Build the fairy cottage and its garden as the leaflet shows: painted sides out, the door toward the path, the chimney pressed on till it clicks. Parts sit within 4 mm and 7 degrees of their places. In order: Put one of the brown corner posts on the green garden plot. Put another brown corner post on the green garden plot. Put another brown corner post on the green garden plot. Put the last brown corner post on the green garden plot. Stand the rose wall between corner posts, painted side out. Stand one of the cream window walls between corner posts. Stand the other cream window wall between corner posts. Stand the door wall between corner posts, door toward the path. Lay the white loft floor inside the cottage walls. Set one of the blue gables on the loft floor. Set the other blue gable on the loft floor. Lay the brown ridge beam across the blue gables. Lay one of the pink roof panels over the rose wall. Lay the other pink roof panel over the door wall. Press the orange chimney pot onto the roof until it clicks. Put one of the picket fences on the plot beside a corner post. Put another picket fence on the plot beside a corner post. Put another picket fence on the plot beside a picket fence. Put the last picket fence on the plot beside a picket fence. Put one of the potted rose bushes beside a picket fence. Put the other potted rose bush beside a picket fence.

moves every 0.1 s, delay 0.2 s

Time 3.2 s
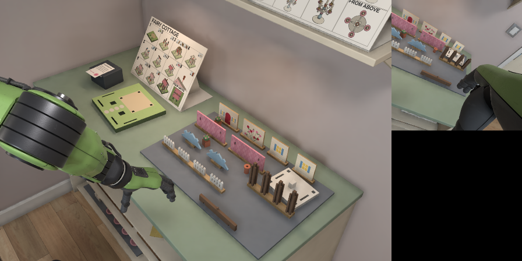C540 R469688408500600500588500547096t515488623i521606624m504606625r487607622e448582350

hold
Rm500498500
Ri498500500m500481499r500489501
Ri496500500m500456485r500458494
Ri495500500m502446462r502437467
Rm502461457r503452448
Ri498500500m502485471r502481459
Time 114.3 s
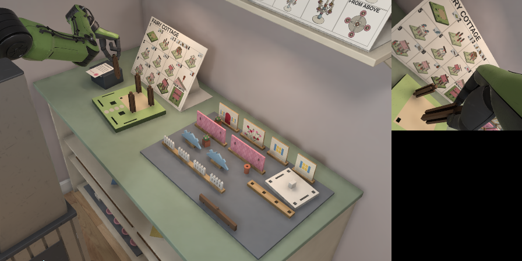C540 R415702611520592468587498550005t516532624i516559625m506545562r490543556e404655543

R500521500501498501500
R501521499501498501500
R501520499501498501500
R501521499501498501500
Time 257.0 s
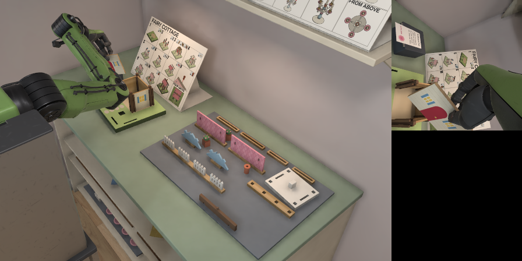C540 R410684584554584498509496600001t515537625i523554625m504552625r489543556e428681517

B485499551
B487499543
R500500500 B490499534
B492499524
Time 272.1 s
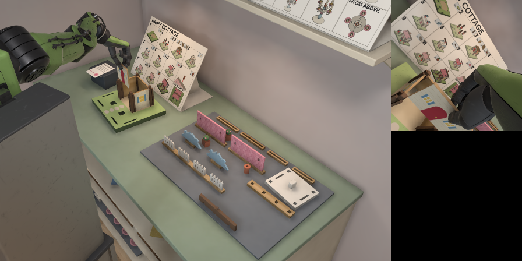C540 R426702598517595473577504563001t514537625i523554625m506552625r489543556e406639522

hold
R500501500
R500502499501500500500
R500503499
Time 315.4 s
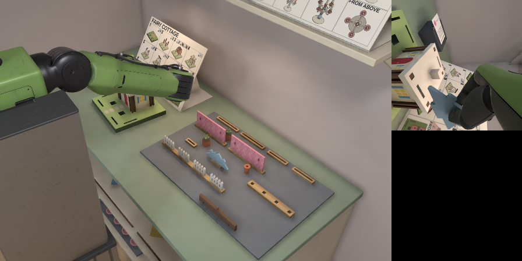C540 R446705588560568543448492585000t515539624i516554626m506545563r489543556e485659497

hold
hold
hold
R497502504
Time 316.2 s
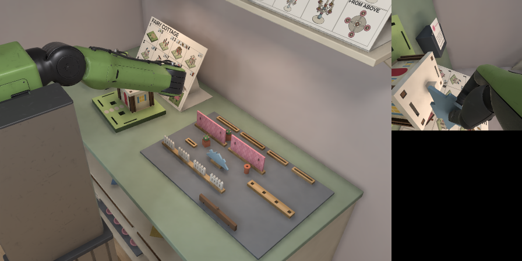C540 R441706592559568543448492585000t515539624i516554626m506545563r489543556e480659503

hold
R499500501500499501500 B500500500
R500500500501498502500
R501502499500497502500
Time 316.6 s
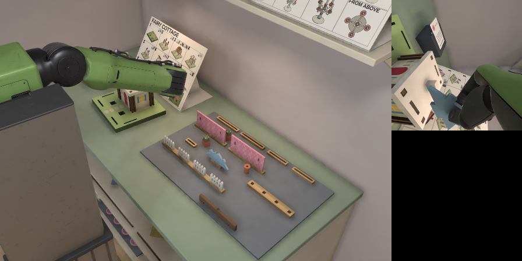C540 R441705592559568543448492585000t515539624i516554626m506545563r489543556e481659502

R501506500500497502500
R500510501499498502500
R499514501498499502500
R499514501498500501500
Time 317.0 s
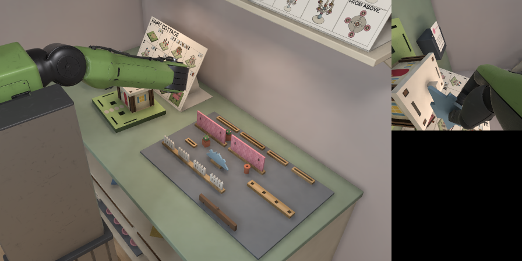C540 R442707592555570546444490583000t515539624i516554626m506545563r489543556e482656503

R500511501
R500506500499500500500
hold
hold
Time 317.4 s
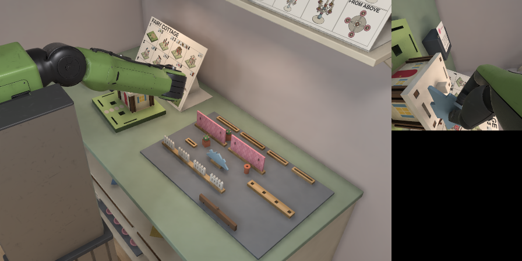C540 R441712592554572544445491583000t515539624i516554626m506545563r489543556e480661501

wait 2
R500501499
R500502499500500499500
R500503499499500499500
R500504500
R500504500
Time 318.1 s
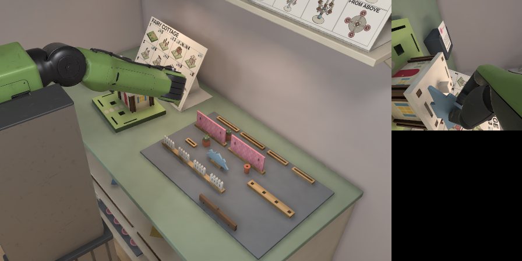C540 R442713592555571544444492583000t515539624i516554626m506545563r489543556e480662500

R500504500
R500504500500499500500
R500505500
R500505500499500500500
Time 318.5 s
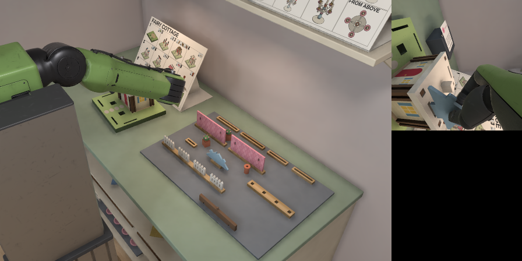C540 R442715592555572543444493583000t515539624i516554626m506545563r489543556e479664500

R500503500
hold
R500500500
hold
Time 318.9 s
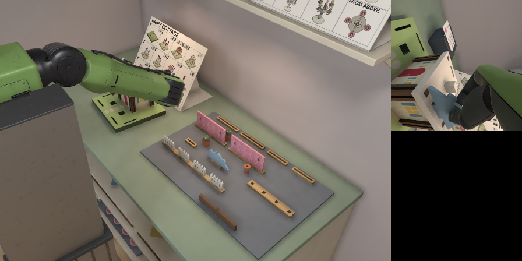C540 R442717592555572543444494583000t515539624i516554626m506545563r489543556e478666499

hold
R499500500
R499502500t503511496i502487495
R500504500
R500504500
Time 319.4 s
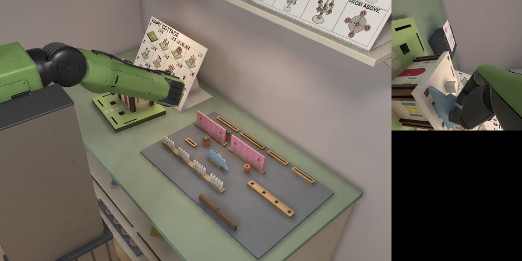C540 R442717592555572543444494583000t515539624i516554626m506545563r489543556e478666499

R500504500500500501500
hold
R500501500500500500500
hold
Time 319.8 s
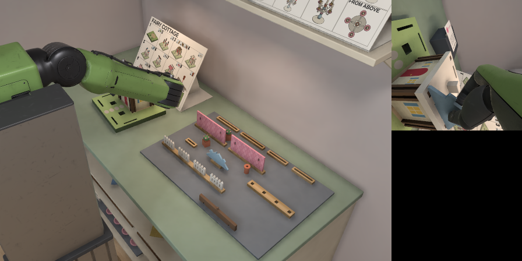C540 R442718592554573542444494582000t516538624i516554626m506545563r489543556e478667499

hold
Rt501506498i501494498
Rt501500500i500500501
Rt500499500i500502500
Rt500497500i500502499
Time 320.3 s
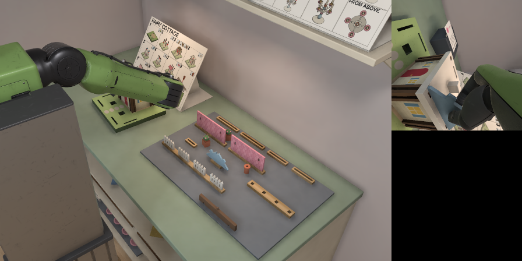C540 R442719592554573542444494582000t515538624i516554626m506545563r489543556e478667498

Rt500496500i500503499
Rt500493500i499509500m500500502r500499502
Rt500495500i499508500m500498506r500499505
Ri499505500m500499504r500499505
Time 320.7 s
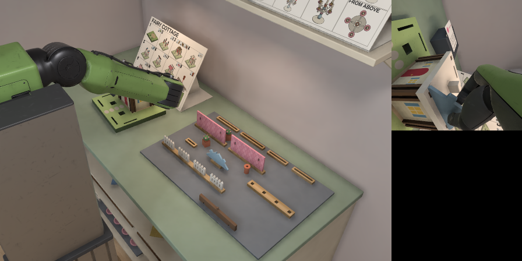C540 R442719592554573542444494582003t515534624i516557625m506545563r489543556e478667498

Rm500498505r500499505
Rm500498504r501499505
R499495500m500499504r501499504
R499489500501500499500r500499503
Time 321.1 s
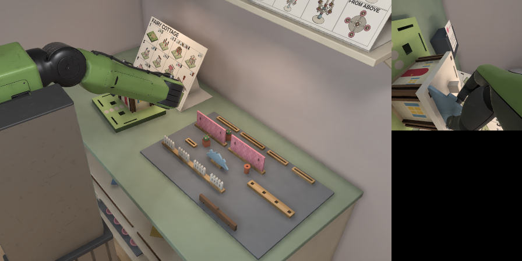C540 R442719592554573542444494582009t515530624i515564625m506543569r489541562e478667498

R500483500502500499500m500501502
R500480499503500500500
R500480498503502500500t500497500i500503500m500501502
R499481497502505501500
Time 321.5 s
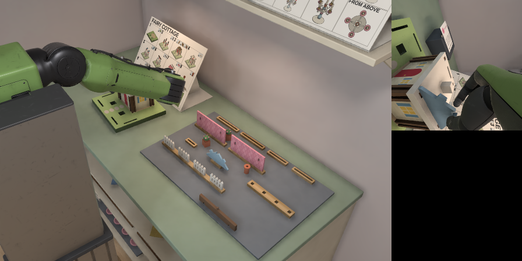C540 R442713592555571544444492582009t515530624i515564625m506543573r490540566e479664500

R499484495502508502500t500497500
R500487493501510503500
R500487491501512504500
R499485488502514504500
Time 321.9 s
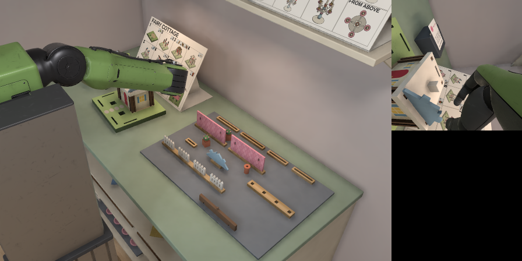C540 R441706591557571542451489586014t515527624i515567625m506543574r490540566e481658502

R499485488502514504500
R500487488501513504500
R500489490501511503500
R500492493501508502500
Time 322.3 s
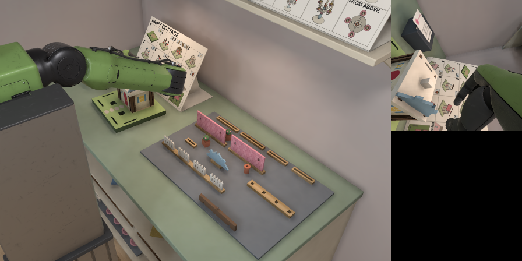C540 R441701585559574532469484594014t515526624i515567625m506544574r490540566e480659503

R501495495501505501500
hold
hold
R500500500500500500500
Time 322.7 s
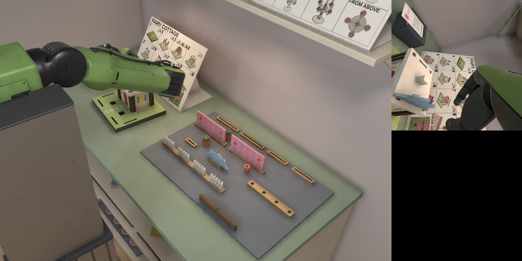C540 R442698582560575527480482596014t515526624i515567625m506544574r490540566e479660504

hold
B500500497
B500500489
B500500476
B500500463
R501500499 B500500452
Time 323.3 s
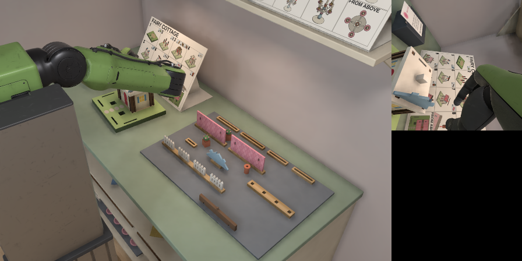C540 R443698582560575526481482596014t515526624i515567625m506544574r490540566e480660503

R501500499 B500500442
R501500499 B500500434
B500500428
B500500424
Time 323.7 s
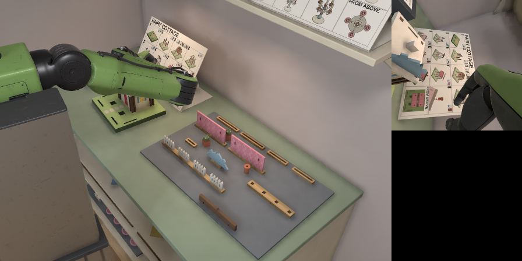C540 R464698574563575518494482598014t515526624i515567625m506544574r490540566e490660490

B500500421
B500500422
B500500424
B500500428
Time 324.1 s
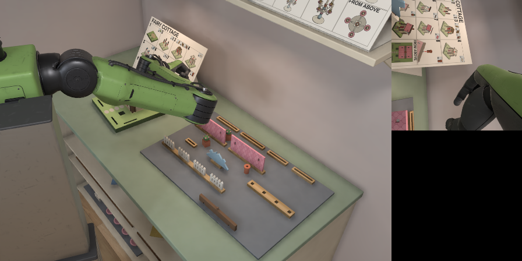C540 R496698554566575504515482597014t515526624i515567625m506544574r490540566e503660467

B500500434
B500500443
B500500453
B500500464
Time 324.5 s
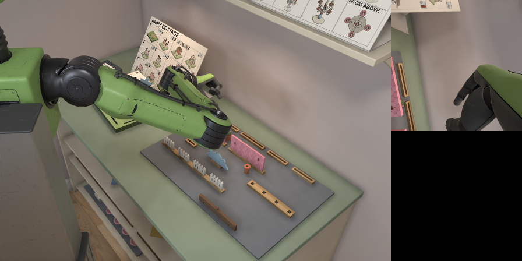C540 R522698529565575490536482592014t515526624i515567625m506544574r490540566e510660443

R499499501 B500500476
B500500489
R499499502
hold
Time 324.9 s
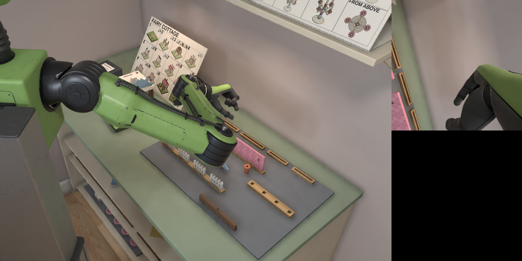C540 R533698514563575483546482587014t515526624i515567625m506544574r490540566e512660429

hold
hold
hold
R499504499501502502500
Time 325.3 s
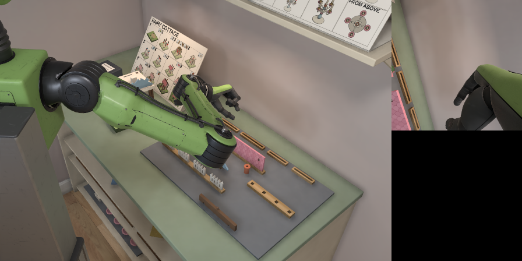C540 R534698514563575482546482587014t515526624i515567625m506544574r490540566e512660429

R498510498501504503500
R497515497502505505500
R495518496502506506500
R494520496502508507500
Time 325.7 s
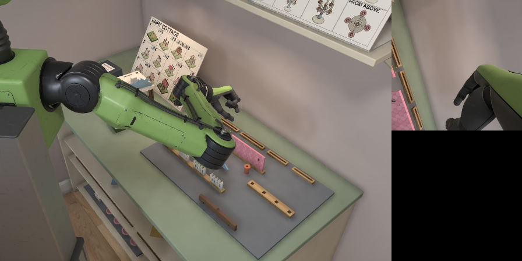C540 R533700513561577481549482585014t515526624i515567625m506544574r490540566e511662429

R493521496503508507500
R492521497503508507500
R492521496502507507500
R490521497502507507500
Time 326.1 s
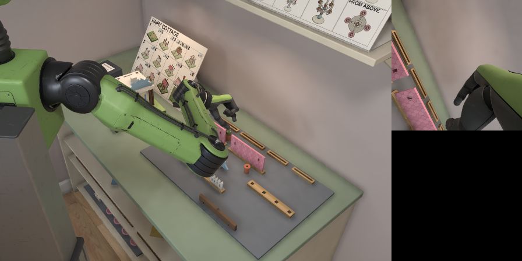C540 R530708511551584478559485579014t515526624i515567625m506544574r490540566e506669429

R489521497502508507500
R488521497502508508500
R488522498501507507500
R489524498501506507500
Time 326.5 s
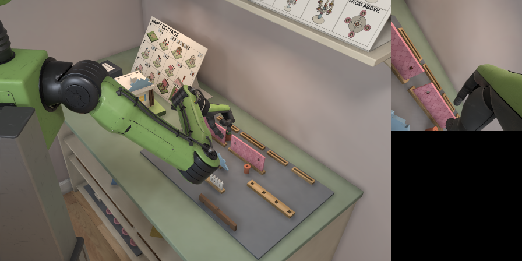C540 R526717510539589476569489571014t515526624i515567625m506544574r490540566e501676430

R491524499501504506500
R495521499501502504500
R499516500501500503500
R500509500
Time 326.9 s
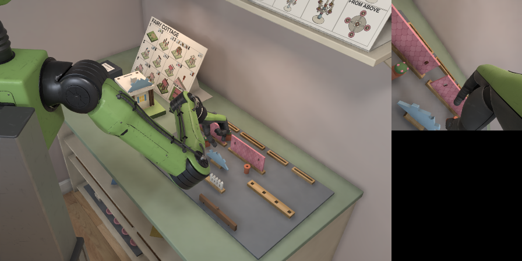C540 R521727509527593474576496565014t515526624i515567625m506544574r490540566e495682430

hold
hold
hold
R500505500499500501500
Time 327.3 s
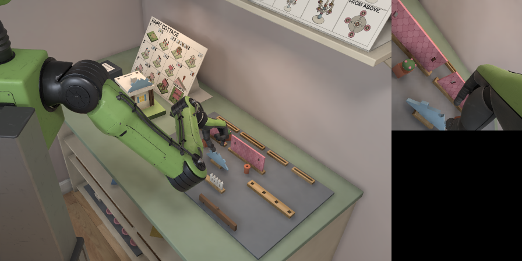C540 R521732509525594475576497565014t515526624i515567625m506544574r490540566e494684430

R500511500
R500515500499499502500
R500516500500499502500
R500516501500499502500
R500515500500500502500
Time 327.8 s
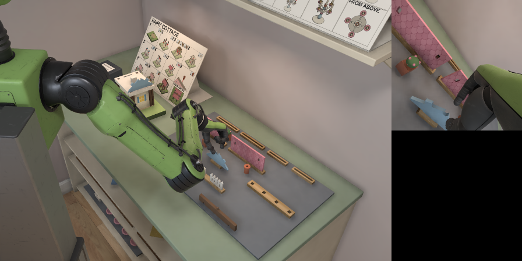C540 R521736509523594474576500565014t515526624i515567625m506544574r490540566e492685430

R500513500500500502500
R500511500
R500507500
hold
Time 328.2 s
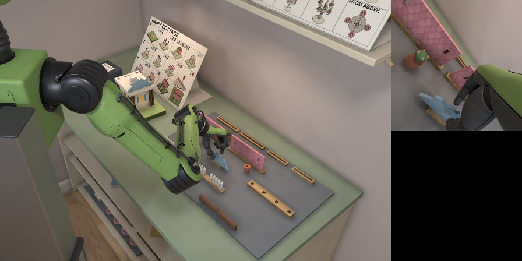C540 R521742509520594474575502566014t515526624i515567625m506544574r490540566e490687431

hold
R500500500500500500500t500505500i500496500
Ri500495500
Rt500505500i500495500
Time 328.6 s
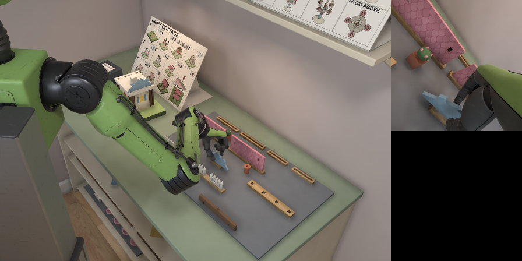C540 R521744509519595474575503566014t515526624i515567625m506544574r490540566e489688431

Rt500504500i500495500
Rt500504500i500495500
Rt500504500i501495500
Rt500504500i501494500
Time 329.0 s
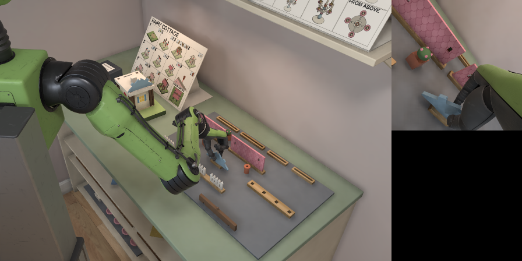C540 R521744509519595474575503566004t515533624i515560626m506544574r490540566e489688431

Rt500504500i501495500
Rt500504500i501494500
Rt500502499i500496499
Rt501507497i501492496m500500498r500500498
